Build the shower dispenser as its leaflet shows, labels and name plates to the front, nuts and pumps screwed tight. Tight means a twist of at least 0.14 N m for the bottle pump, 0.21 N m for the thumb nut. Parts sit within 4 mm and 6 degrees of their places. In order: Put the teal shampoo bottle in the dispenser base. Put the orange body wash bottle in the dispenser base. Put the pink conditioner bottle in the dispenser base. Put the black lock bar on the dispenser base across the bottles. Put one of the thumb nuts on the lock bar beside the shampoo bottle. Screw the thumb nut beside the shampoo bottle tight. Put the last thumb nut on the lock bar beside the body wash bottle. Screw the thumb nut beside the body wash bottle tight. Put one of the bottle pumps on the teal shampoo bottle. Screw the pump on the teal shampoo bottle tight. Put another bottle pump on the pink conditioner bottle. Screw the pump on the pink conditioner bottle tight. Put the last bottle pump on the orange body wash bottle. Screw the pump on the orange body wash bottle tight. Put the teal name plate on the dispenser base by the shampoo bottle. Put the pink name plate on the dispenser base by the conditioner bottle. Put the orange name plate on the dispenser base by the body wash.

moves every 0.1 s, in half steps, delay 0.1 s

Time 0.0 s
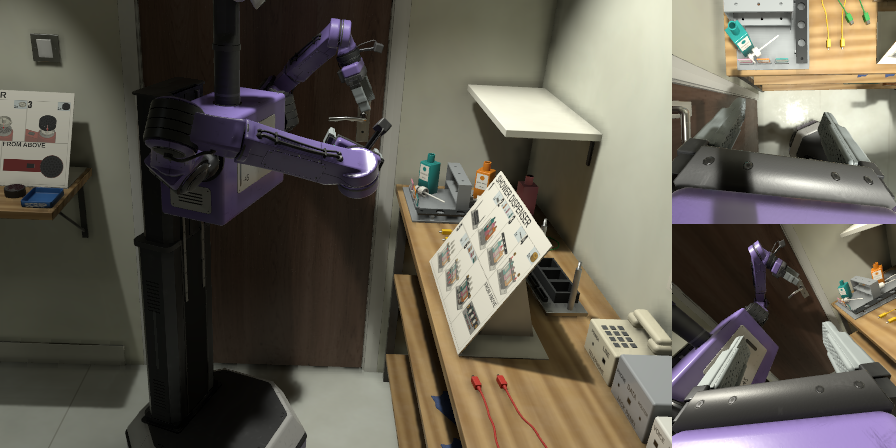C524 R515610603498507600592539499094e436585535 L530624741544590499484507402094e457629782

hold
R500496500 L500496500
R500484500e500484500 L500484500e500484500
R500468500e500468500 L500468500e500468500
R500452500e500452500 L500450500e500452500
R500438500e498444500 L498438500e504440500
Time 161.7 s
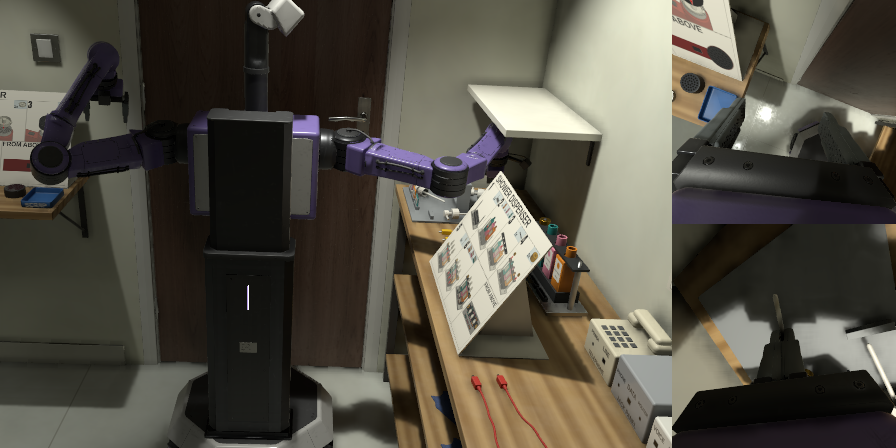C524 R634693749516595528478531407004e580647663 L340644739484590541597507523094e330649656

hold
hold
hold
R512502493492498500500
R526504486484494500500
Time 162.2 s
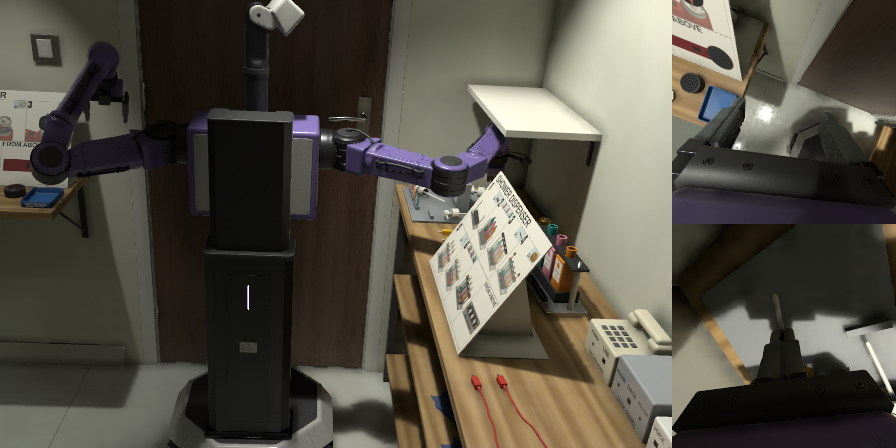C524 R634691749516595528478531407004e580647663 L340644739484590541597507523094e330649656

R534506482472484497500
R534506482463476493500
R530502481455470489500
R528498478450468487500
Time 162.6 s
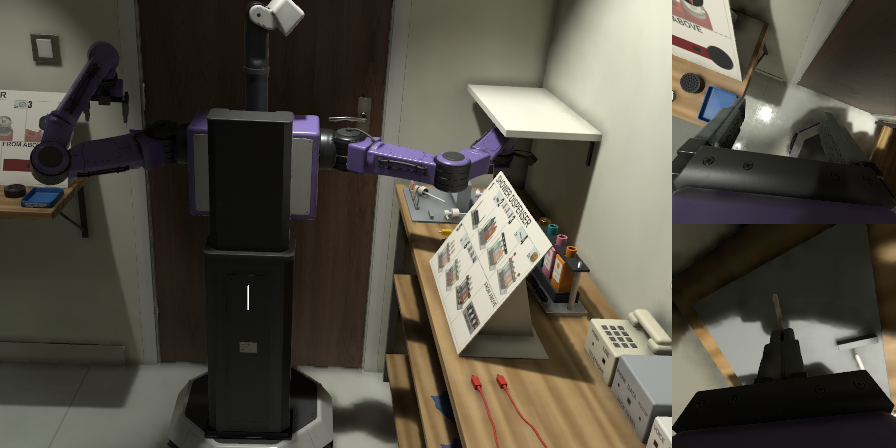C524 R639692746515597516485519403004e583645668 L340644739484590541597507523094e330649656

R530496472447466491500
R534494465445466496500
R541492451446462501500
R544494439445456505500
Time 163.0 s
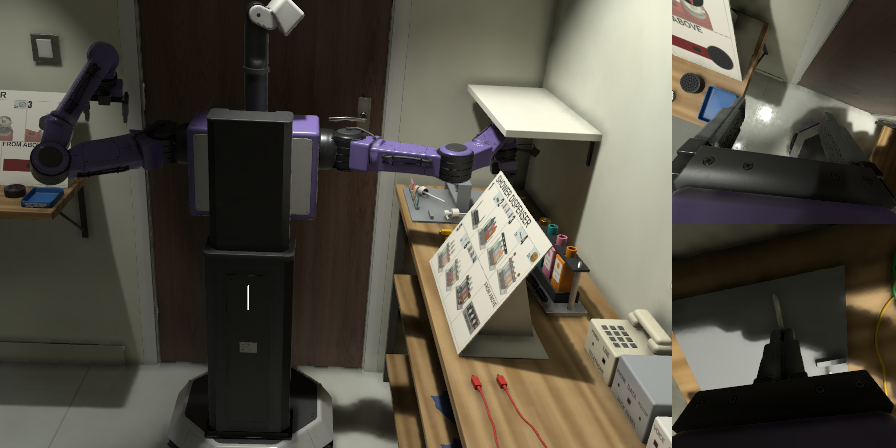C524 R644692742520598492504490401004e586642677 L340644739484590541597507523094e330649656

R540508432451458506500
R529524433461466507500
R519534451474478504500
R509536471
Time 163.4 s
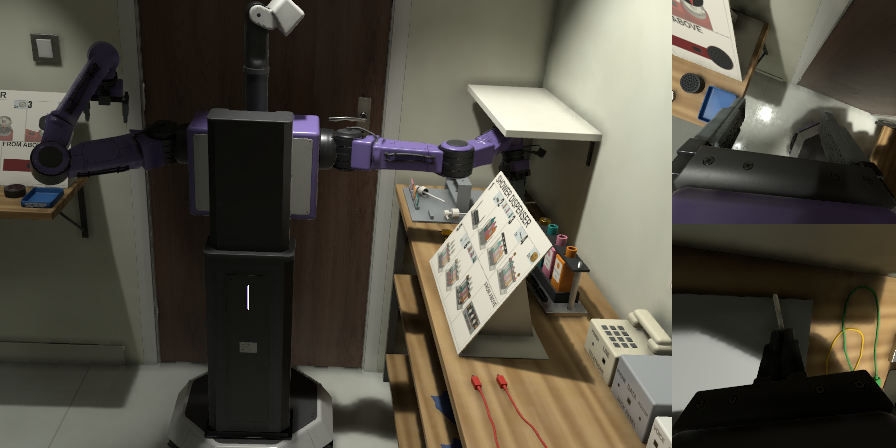C524 R650693732521593470527464411004e587642682 L340644739484590541597507523094e330649656

R503528488
R500520498
R498512500
hold
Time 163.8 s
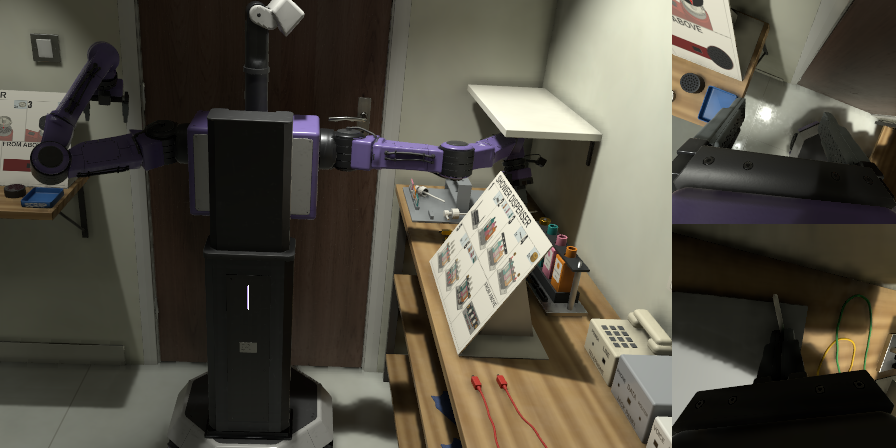C524 R651698728522591465532459414004e587642682 L340644739484590541597507523094e330649656

hold
R500500500
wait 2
R500500500500500500514
hold
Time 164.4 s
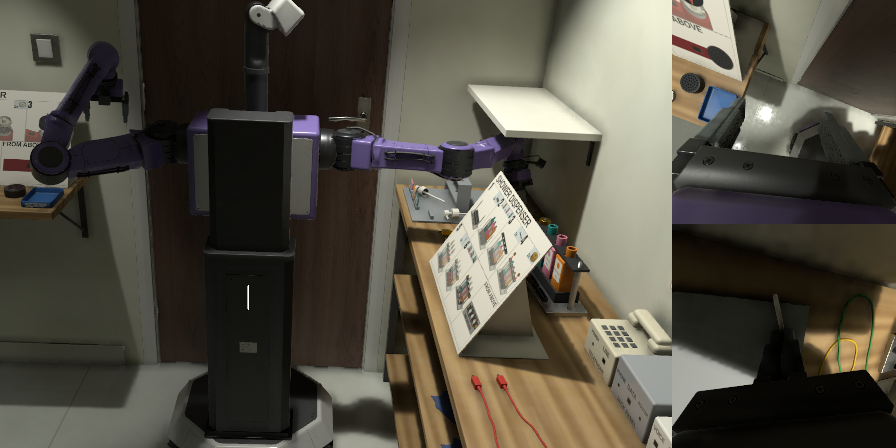C524 R651699728522591465532460414004e587642682 L340644739484590541597507523094e330649656

hold
hold
R500494502
R497482505
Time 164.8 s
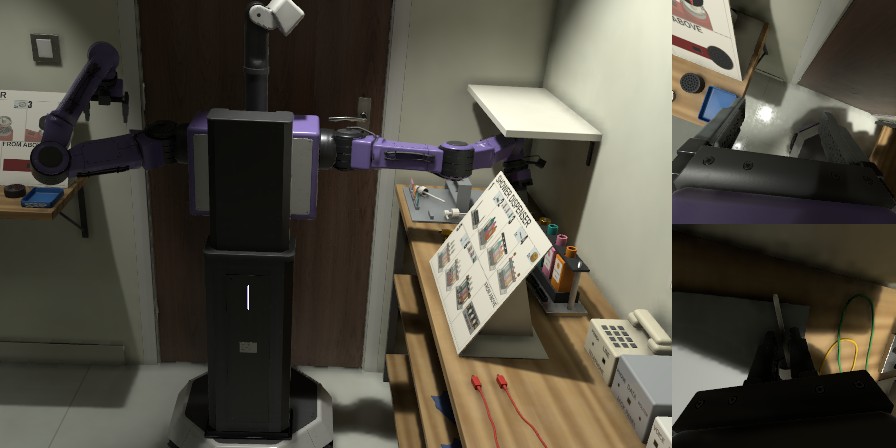C524 R651699728522591465532460414018e587642682 L340644739484590541597507523094e330649656

R491474520503500503524
R486470540506502508500
R471478559513508514500
R448492576520516518500
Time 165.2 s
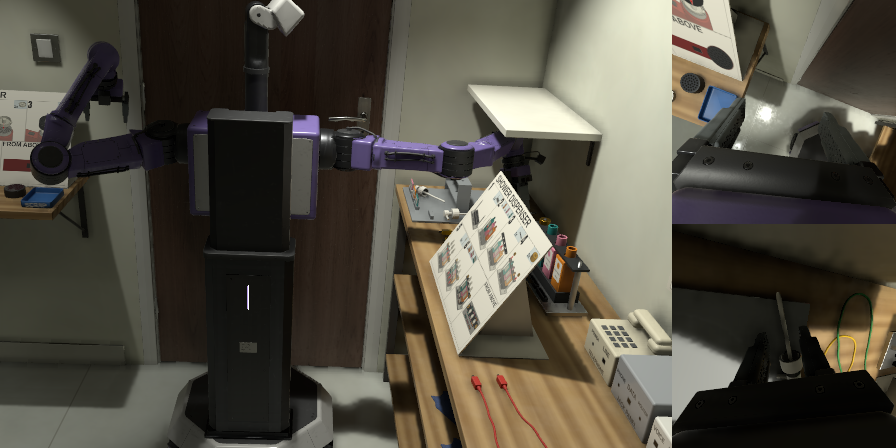C524 R650696730522592466532461414039e587642683 L340644739484590541597507523094e330649656

R425502576525524523500
R409506568528526528500
R402506552528528530500
R403504541527530532500
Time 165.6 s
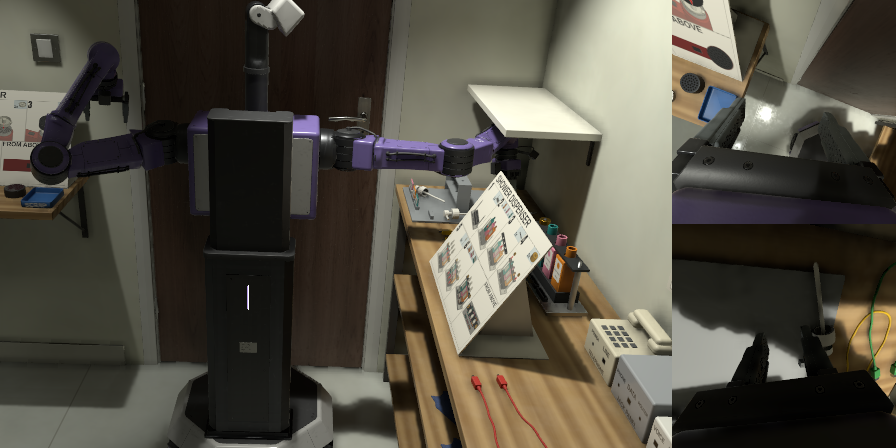C524 R640695743507597477526476406042e587642687 L340644739484590541597507523094e330649656

R411502533523530533500
R425500528521528532500
R440500524518524527500
R454500519514522520500
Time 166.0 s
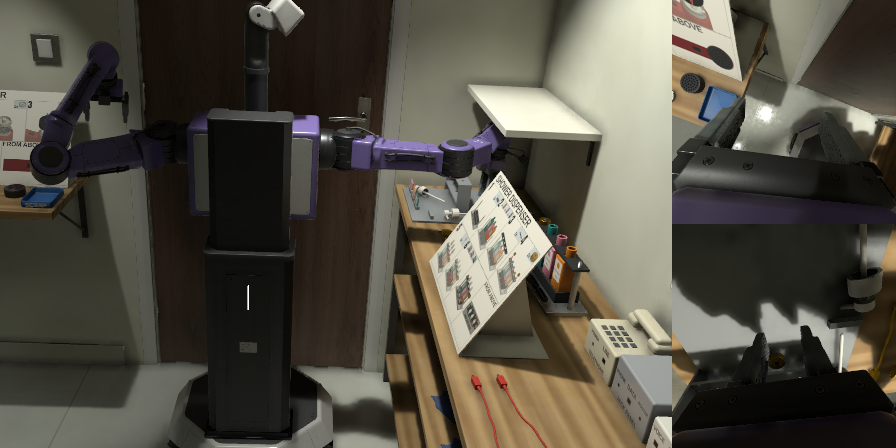C524 R625695749488599491513492401042e587642683 L340644739484590541597507523094e330649656

R470500513509516515500
hold
hold
R498500501
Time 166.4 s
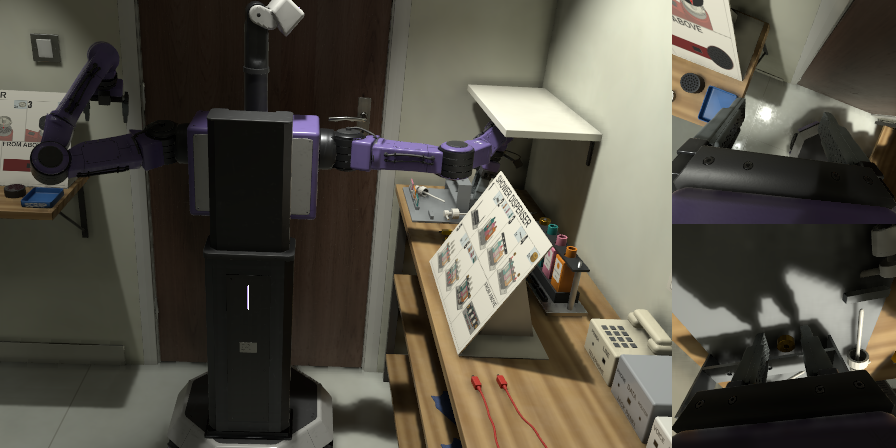C524 R619695752478598499503499400042e587642681 L340644739484590541597507523094e330649656

hold
hold
R490516499
R482530499
R478534498
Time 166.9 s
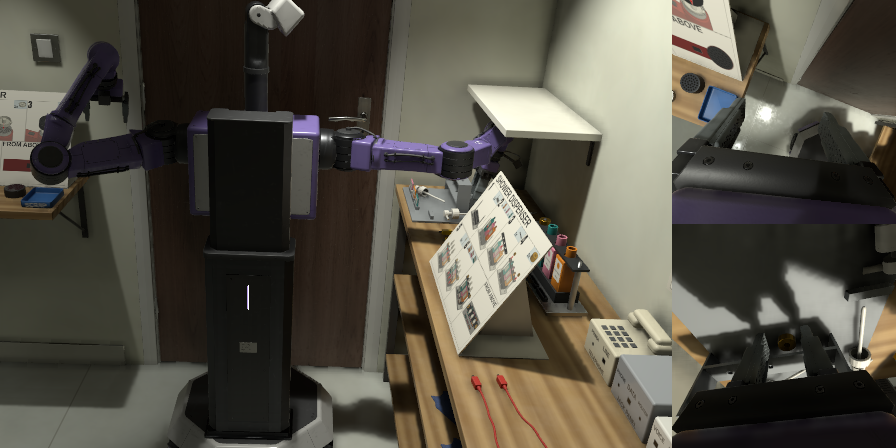C524 R619695752477597499503500400042e587642681 L340644739484590541597507523094e330649656

R478526498
R482518499
R486510499
R490506499
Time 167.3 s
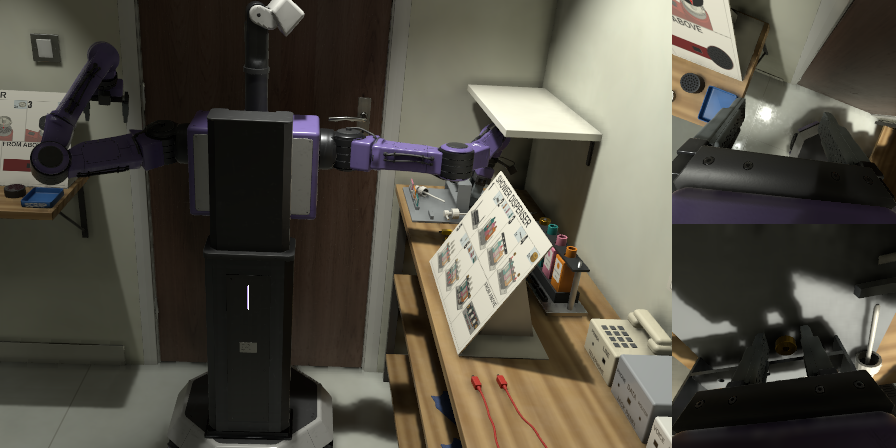C524 R615700752477597499503499400042e586643679 L340644739484590541597507523094e330649656

hold
hold
hold
R500500500500500500460
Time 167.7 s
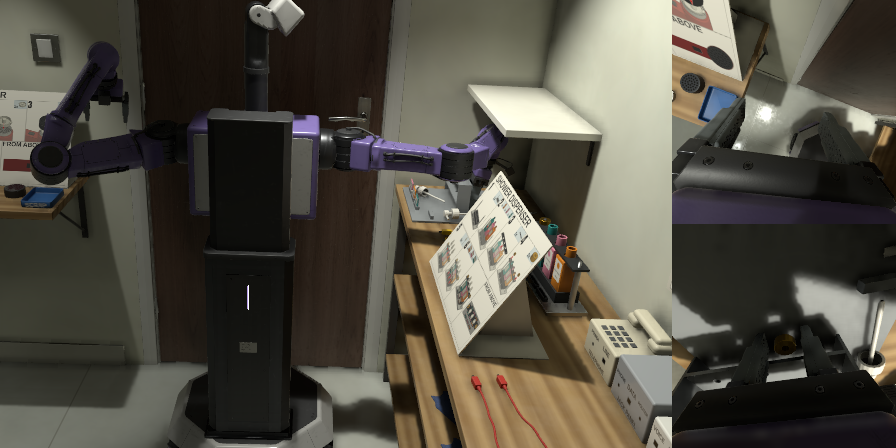C524 R614701752477597499503500400042e586643679 L340644739484590541597507523094e330649656

R500500500500500500460
R500500500500500500473
hold
R502498500
R506498500
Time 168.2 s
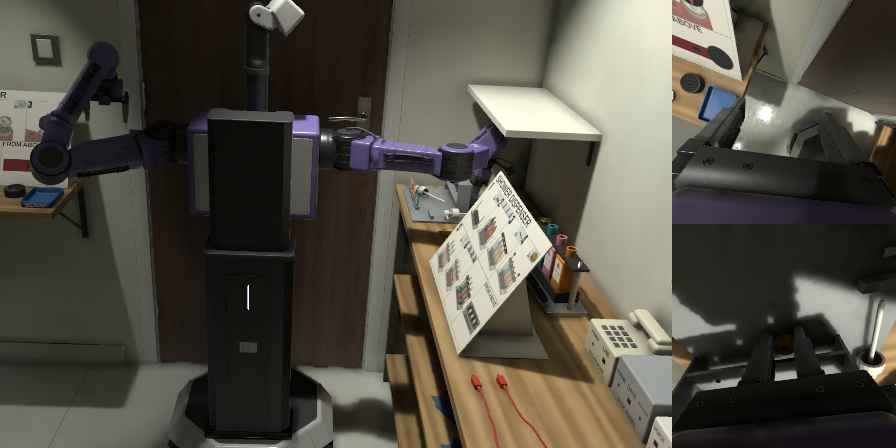C524 R614701752477597499503500400026e586643679 L340644739484590541597507523094e330649656

R512496501
R520498501
R527498501
R533500500
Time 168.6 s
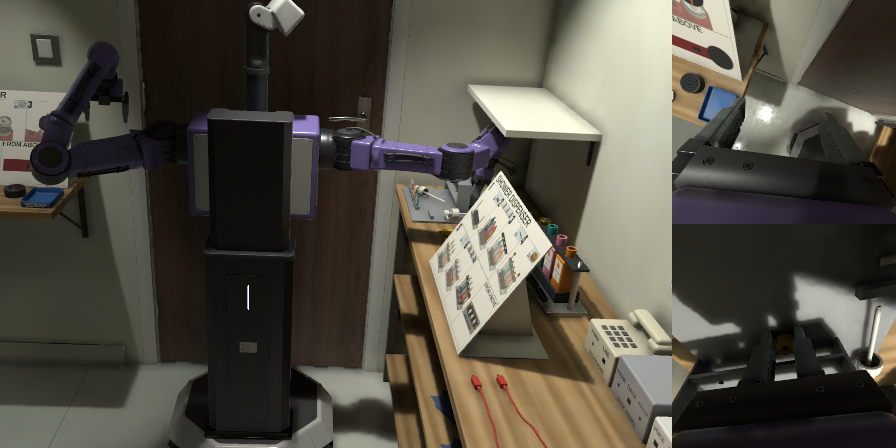C524 R616701752477597499503500400026e586643680 L340644739484590541597507523094e330649656

R535500501
R533502500
R527502501
hold
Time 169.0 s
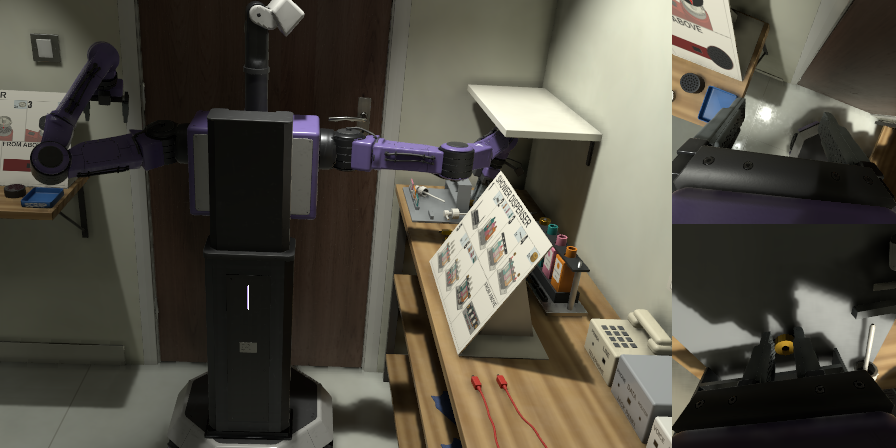C524 R622701752477597499503500400026e587643683 L340644739484590541597507523094e330649656

hold
hold
hold
R508498500
R514498501
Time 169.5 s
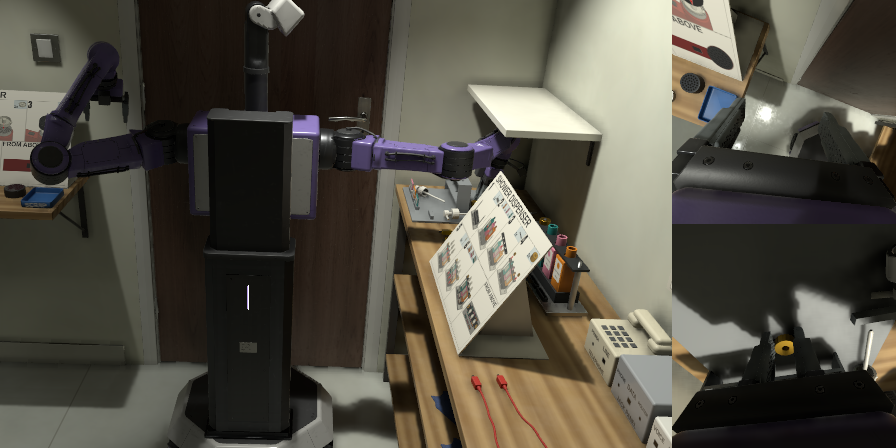C524 R623701752477597499503500400026e587643684 L340644739484590541597507523094e330649656

R520498501
R522498502
R520500501
R515500500500498498514
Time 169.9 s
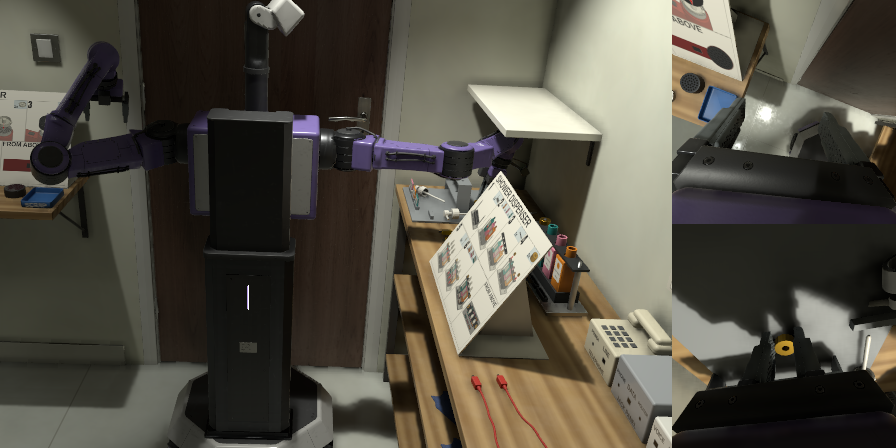C524 R626701752477597499503500400026e587643686 L340644739484590541597507523094e330649656

R510502501500500498512
R504500499
R502500500500500500500
hold
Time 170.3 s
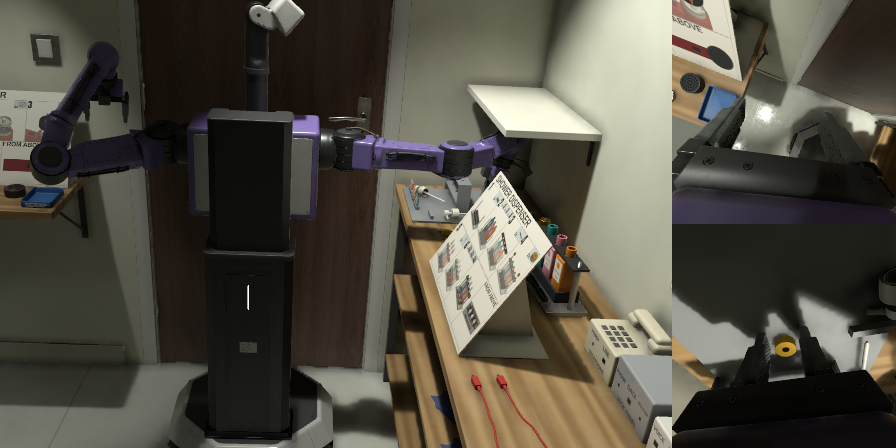C524 R628701752478597499503500400038e588643687 L340644739484590541597507523094e330649656

R498500500500500494500
R494498499502500484500
R490498499502500476500
R488500499501500471500
R488502499501500471500
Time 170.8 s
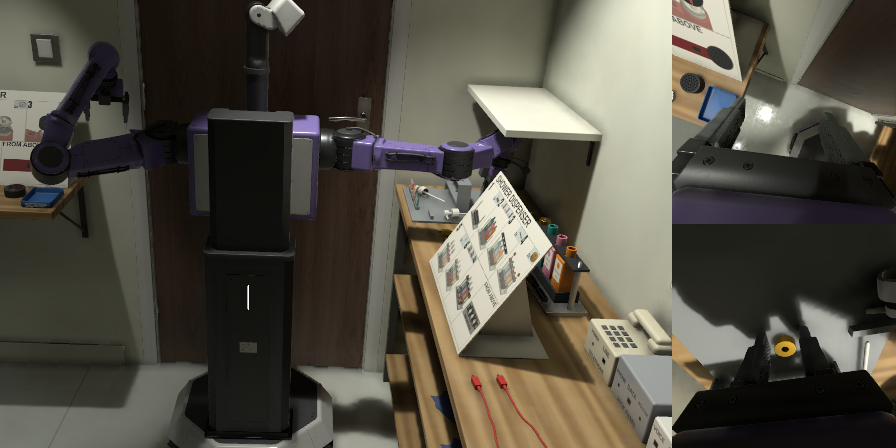C524 R627701752484599500503500400038e587643684 L340644739484590541597507523094e330649656

R490506499500500475500
R492504500500500484500
hold
hold
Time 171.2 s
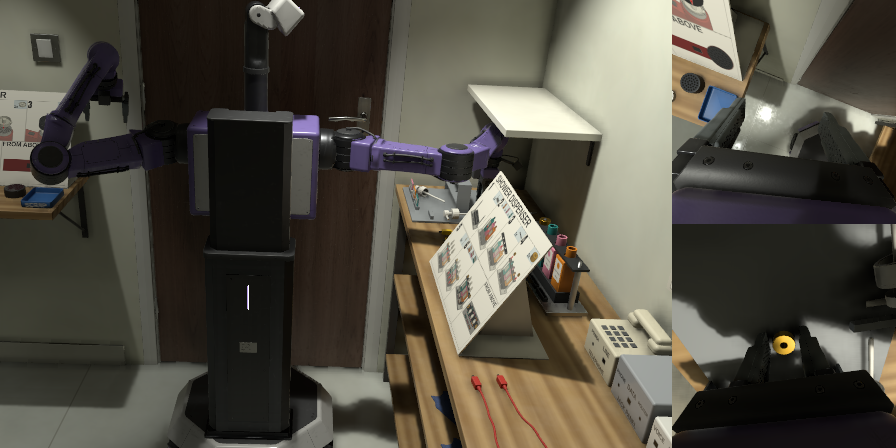C524 R625702752499600500503500400038e586643678 L340644739484590541597507523094e330649656

hold
hold
R500500500500500500462
hold
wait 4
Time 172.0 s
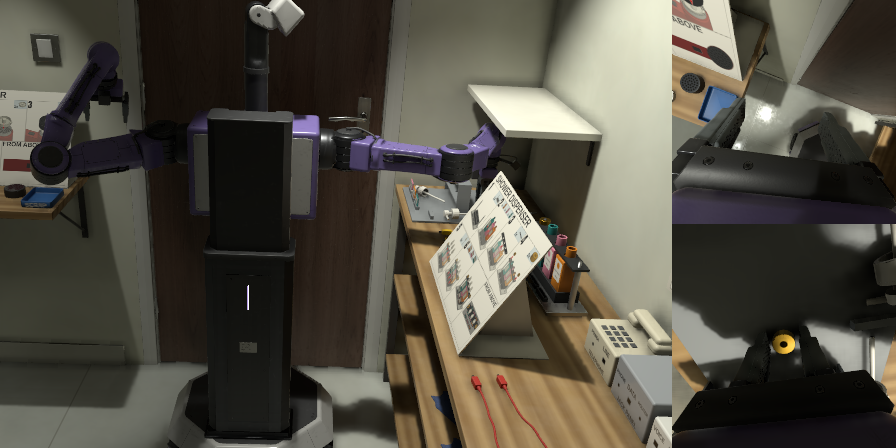C524 R625702752500600500503500400038e586643678 L340644739484590541597507523094e330649656

hold
hold
R500494500
R500486500
R500474500
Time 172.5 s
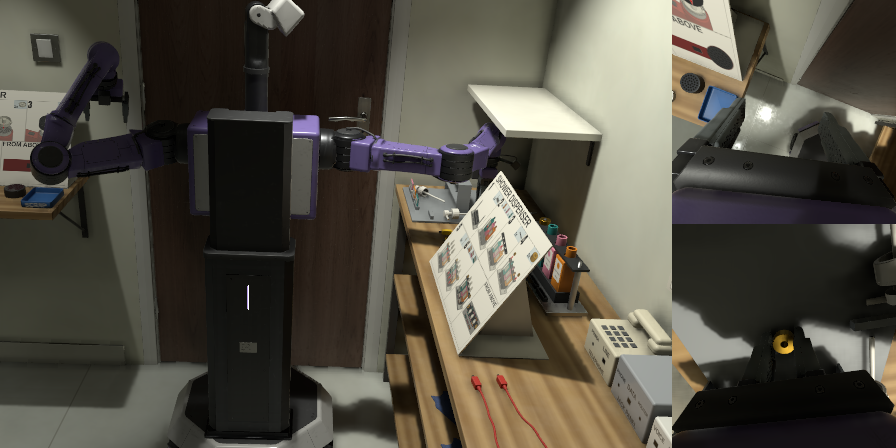C524 R625702752500600500503500400026e586643678 L340644739484590541597507523094e330649656

R500464500
R500464498
hold
hold
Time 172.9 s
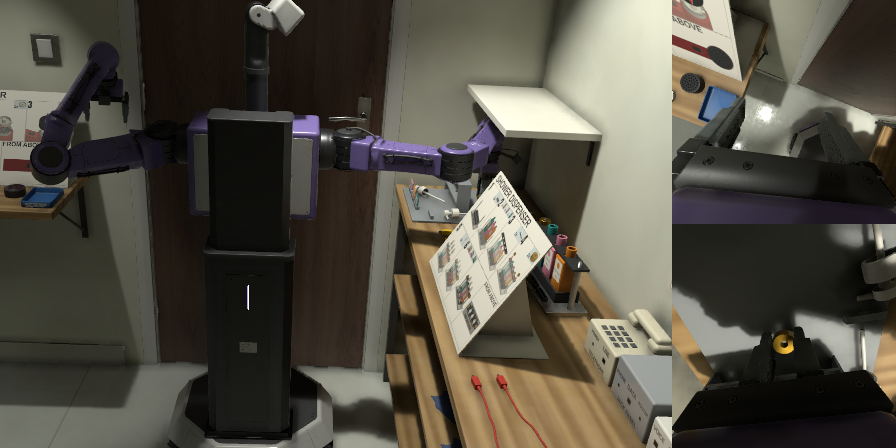C524 R625696752500600500503500400026e586643678 L340644739484590541597507523094e330649656

hold
hold
R499494481
R496490458502500500500
R494484426
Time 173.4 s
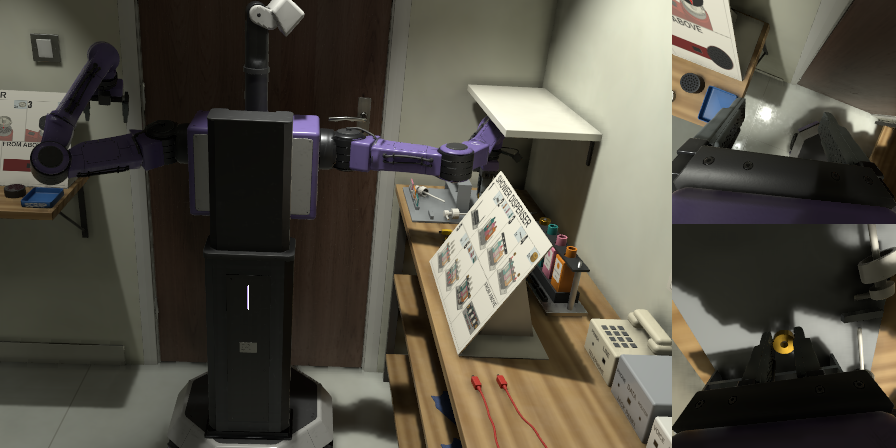C524 R625695751500600500503500400026e586642677 L340644739484590541597507523094e330649656

R492482403500502502500
R486484385502506499500
R475488378503508495500
R450492388504508491500
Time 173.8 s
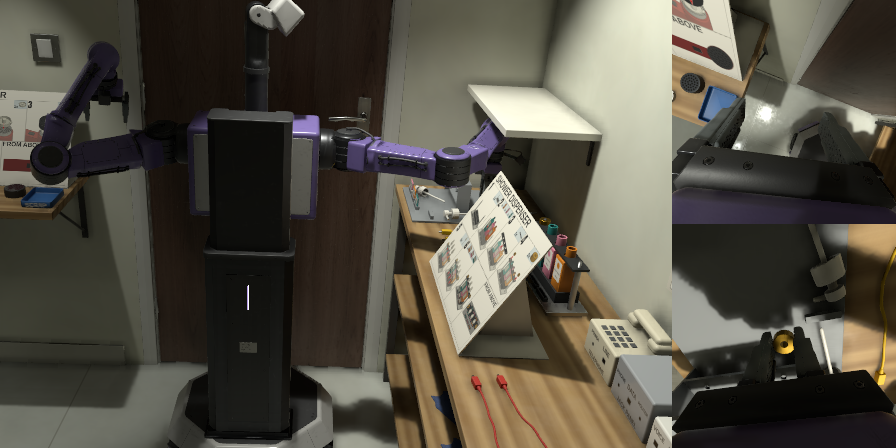C524 R624693737500600501502501400026e581642665 L340644739484590541597507523094e330649656

R422490408502506490500
R397474441496504493500
R383460473490500498500
R375460505490494506500e476458480
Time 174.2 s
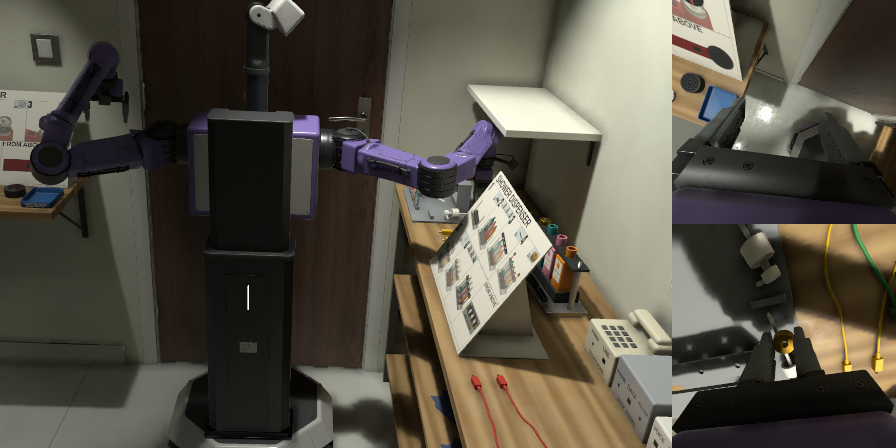C524 R614691721506600503498503400026e569642647 L340644739484590541597507523094e330649656

R374472526493488513500
R379490539499490514500
R388508542501492513500
R410514539
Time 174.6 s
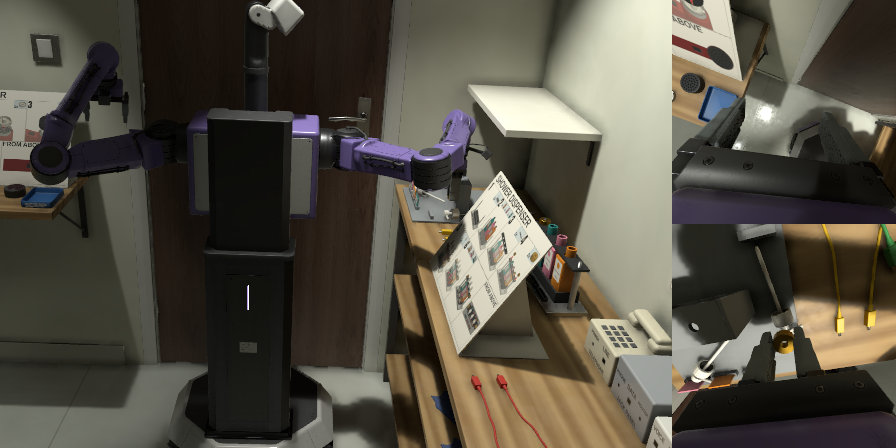C524 R594686723503600499502499400026e566636644 L340644739484590541597507523094e330649656

R431516530501500504500
R458510518
hold
R493502504502500500500
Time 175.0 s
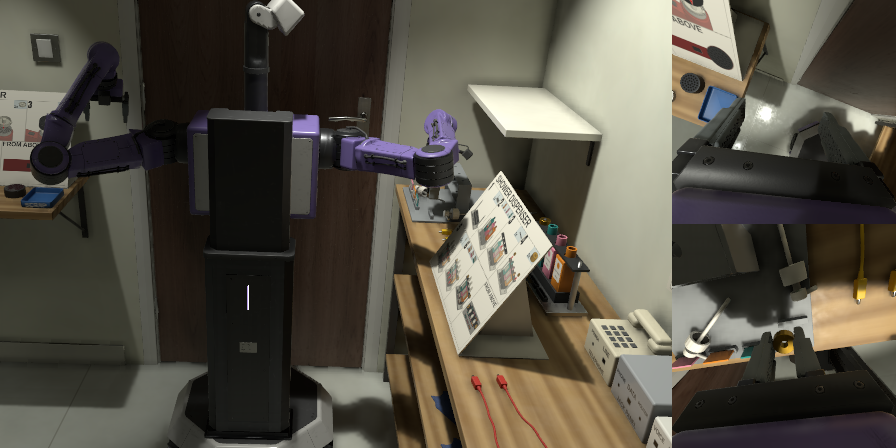C524 R581688729500600499503499400026e567635646 L340644739484590541597507523094e330649656

R498500501
hold
hold
R500496500 L500498500
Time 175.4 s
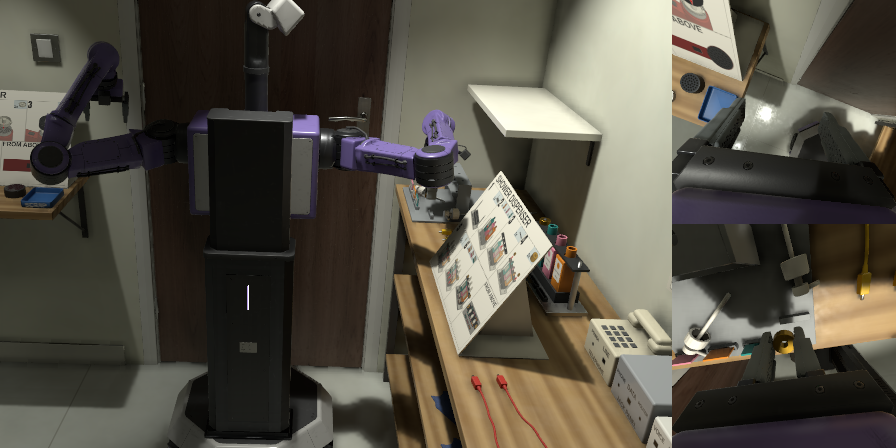C524 R580688729500600500503500400026e567635646 L340644739484590541597507523094e330649656

R500490500e500490500 L500490500e501486496
R500478500e500478500 L500478500e501474496
R500464500e500464500 L500464500e500462498
R500450500e500452500 L500450500e500452500
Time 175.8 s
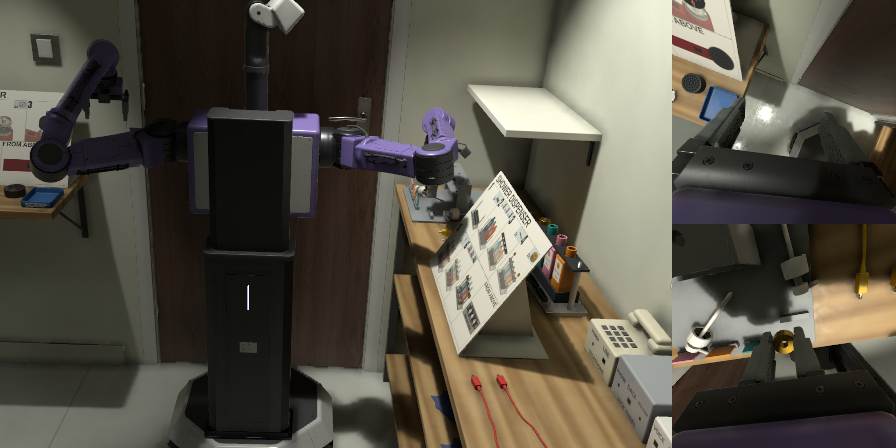C524 R580686729500600500503500400026e567634646 L340642739484590541597507523094e330648656

R500438500e500442500 L500438500e498442501
R500432500e500438500 L500432500e497434503
R500434500e500438500 L500436500e500436502
R500436500e500438500 L500438500e500438502
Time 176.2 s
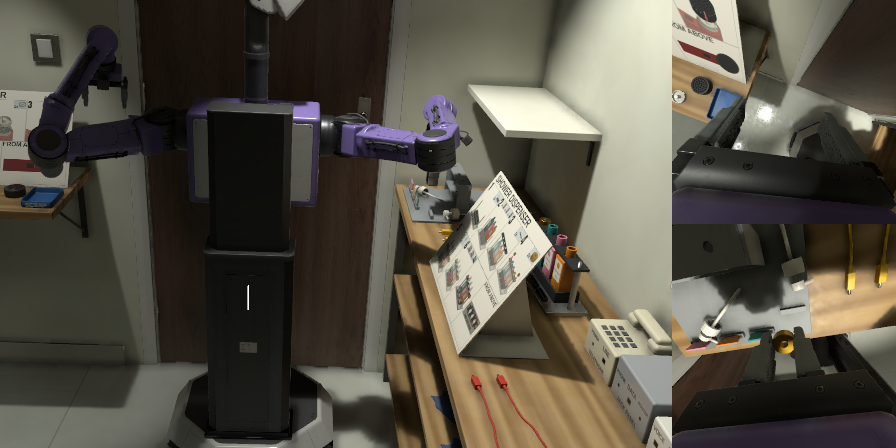C524 R580676729500600500503500400026e567625646 L340632739484590541597507523094e329639656

R500440500e500440500 L500440500e500440500
R500442500e500442500 L500440500e500442500
R500442500e500442500 L500442500e500442500
R500442500e500442500 L500442500e500442500
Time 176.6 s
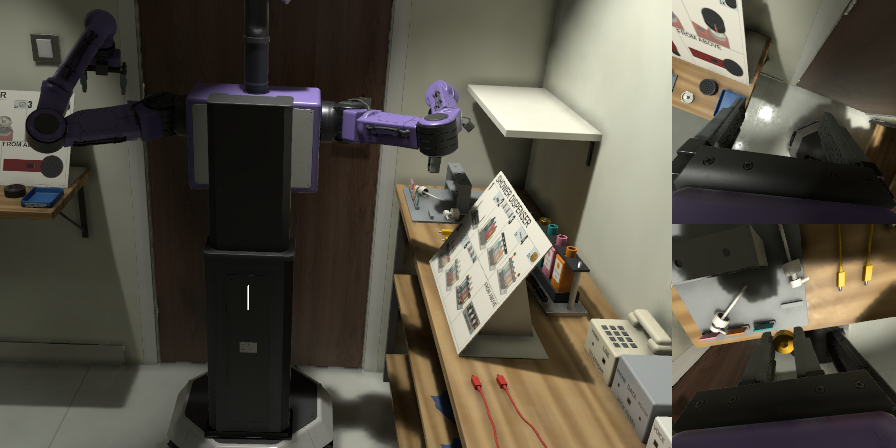C524 R581666729500600500503500400026e567615646 L340622739484590541597507523094e329629656

R500442500e500442500 L500442500e500444500
R500442500e500442500 L500442500e500444500
R500444500e500442500 L500444500e500444500
R500446500e500444500 L500446500e500446500
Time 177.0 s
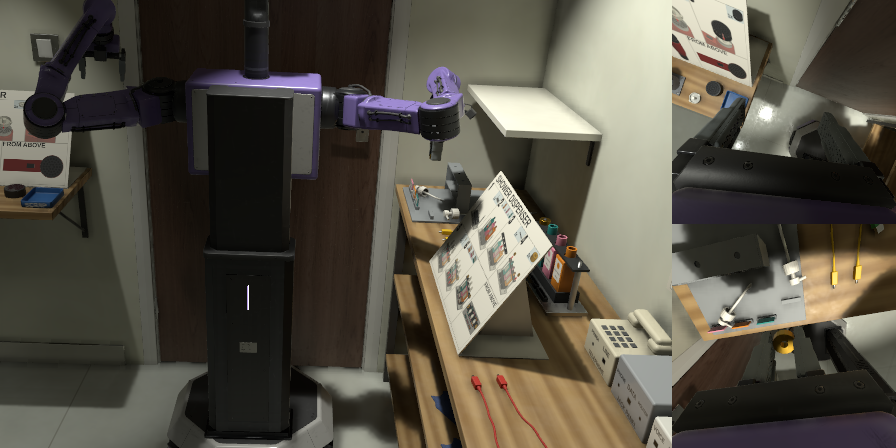C524 R581656729500600500503500400026e567605646 L340612739484590541597507523094e329619656

R500446500e500446500 L500446500e500446500
R500446500e500446500 L500446500e500446500
R500444500e500446500 L500444500e500444500
R498446500e500446500 L500446500e500446500
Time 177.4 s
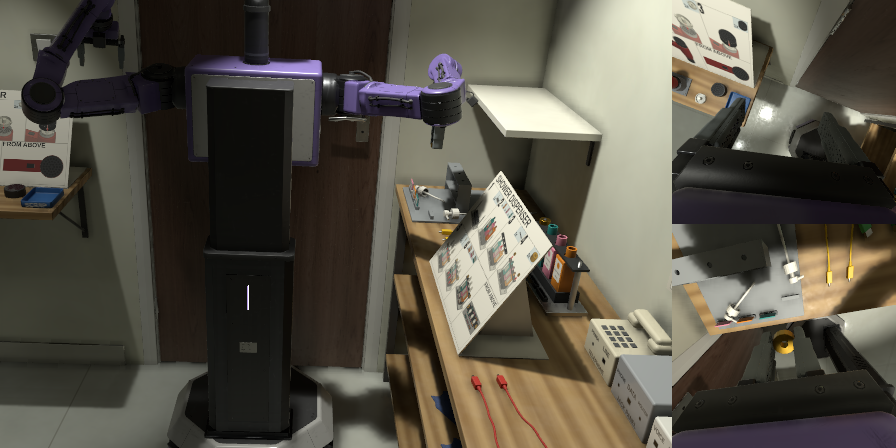C524 R581647729500600500503500400026e567596646 L340603739484590541597507523094e329610656

R498448500e500446500 L500448500e500448498
R500456500e500450500 L500456500e503452497
R500466500e502460500 L500468500e503464495
L500482500
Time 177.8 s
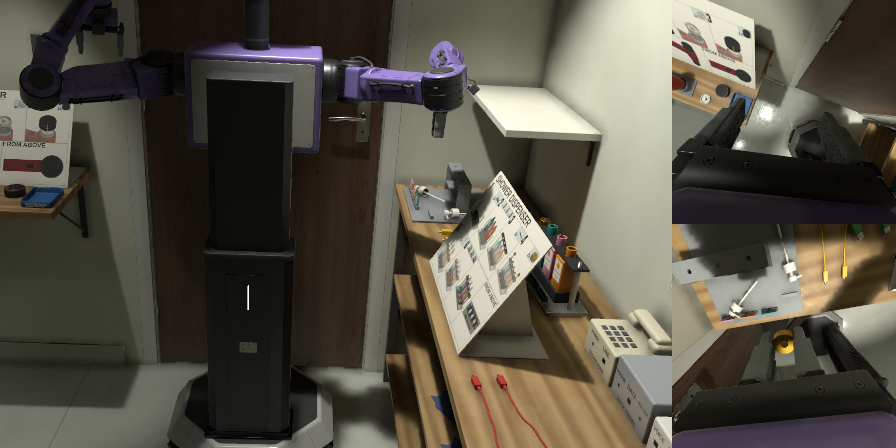C524 R580639729500600500503500400026e567588646 L340595739484590541597507523094e329601656

hold
hold
hold
hold
B493500500
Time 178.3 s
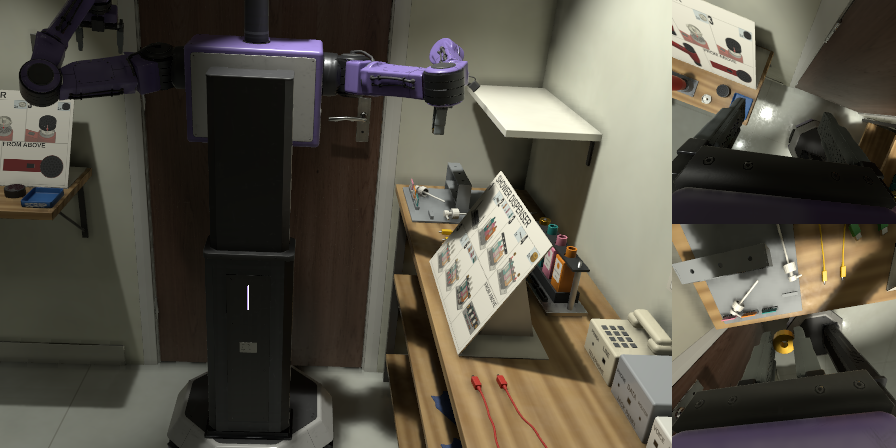C524 R580638729500600500503500400026e567585646 L340594739484590541597507523094e330599655

B481500500
B466500500
B454500500
B446500499
